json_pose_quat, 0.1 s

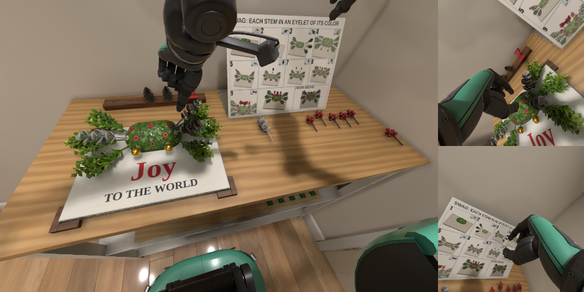R 520 -327 1122, 47 -16 -87, 81 -31 50, 10, tips 15 29 124, 15 65 125, 6 44 74, -10 40 66, -21 39 59. L 502 -16 950, 2 33 -94, -100 8 1, 11, tips 15 -29 124, 15 -65 125, 7 -44 74, -10 -40 66, -21 -39 59. Base. Head -14 36. Camera 204 -21 1157, 59 -20 -78, -23 -97 7
{"right": {"position": [0.520, -0.327, 1.122], "rotation": [0.208, 0.794, 0.550, 0.154], "gripper": 0.010, "thumb": [0.015, 0.029, 0.124], "index": [0.015, 0.065, 0.125], "middle": [0.006, 0.044, 0.074], "ring": [-0.010, 0.040, 0.066], "little": [-0.021, 0.039, 0.059]}, "left": {"position": [0.502, -0.016, 0.950], "rotation": [0.120, -0.667, 0.726, 0.118], "gripper": 0.011, "thumb": [0.015, -0.029, 0.124], "index": [0.015, -0.065, 0.125], "middle": [0.007, -0.044, 0.074], "ring": [-0.010, -0.040, 0.066], "little": [-0.021, -0.039, 0.059]}, "base": [0.000, 0.000, 0.000], "head": [-0.246, 0.629]}

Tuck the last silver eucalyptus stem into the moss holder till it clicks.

{"right": {"gripper": 0.011, "middle": [0.007, 0.043, 0.074], "ring": [-0.010, 0.040, 0.065]}, "left": {"position": [0.501, -0.046, 0.953], "rotation": [0.105, -0.611, 0.780, 0.088], "little": [-0.022, -0.040, 0.059]}, "head": [-0.247, 0.629]}
